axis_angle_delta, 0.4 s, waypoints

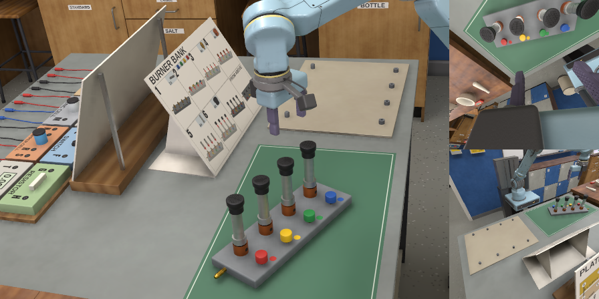R 529 291 289, 0 0 -100, -43 -91 0, 72. Base. Camera 265 1260 860, 31 -80 -52, -95 -29 -11

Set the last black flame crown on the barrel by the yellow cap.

done
